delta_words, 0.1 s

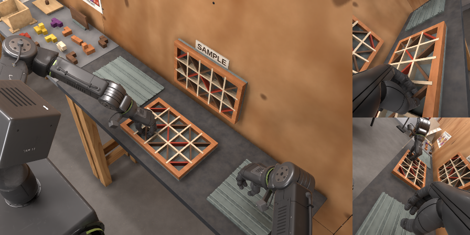R 198 865 452, 0 100 0, -57 0 82, 14, tips 13 26 104, 20 53 105, 5 53 105, -9 33 55, -17 33 50. L -100 970 719, -1 100 0, -100 -1 1, 1, tips 12 -32 104, 19 -46 105, 6 -46 105, -9 -36 47, -18 -35 42. Base. Camera 995, 0 78 63, 100 0 0

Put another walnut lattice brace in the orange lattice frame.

R right 0 open 1t500500500i500500500m500500500r500500500l500500500 L down 1 close 1t500492498i500502500m499503499r500501500l501501501 B500500500
